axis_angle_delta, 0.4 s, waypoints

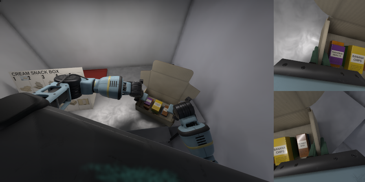R 471 -133 40, 41 -9 -91, -20 -98 0, 9. L 521 112 41, 41 -9 -91, -20 -98 0, 9. Base. Head 18 50. Camera 128 24 604, 61 20 -76, 31 -95 0

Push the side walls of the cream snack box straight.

right position: 0.3 3.3 0.0; rotation: 0.00 0.00 1.00 6.9; gripper: 0.7
left position: -2.6 3.2 -0.1; rotation: 0.02 -0.03 1.00 7.0; gripper: 0.7
base: 0.0 0.0 0.0
head: -0.1 0.0
